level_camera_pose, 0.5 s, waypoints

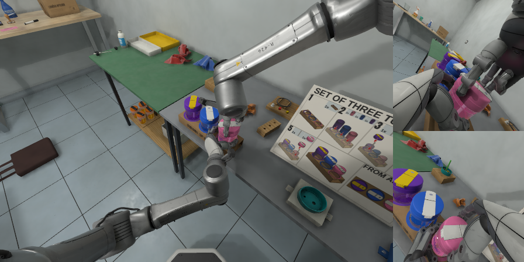R 131 480 449, 0 100 -1, 52 1 86, 76, tips 11 5 134, 26 97 135, 7 97 135, -11 47 60. L 127 532 449, 68 29 67, 70 0 -71, 67, tips 12 -8 134, 25 -92 136, 7 -92 135, -11 -44 64. Base. Camera 607, 0 75 66, 100 0 0
R533620362500600499552501586076t500500500i500500500m500500500r500500500 L532633362568529567570500429067t500500500i500500500m500500500r500500500 B500500500

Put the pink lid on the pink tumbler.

R533620362500600499596500529061t499518500i498490500m500491499r500499500 L532633362568529567570500429053t501465494i498519498m499519496r500498496
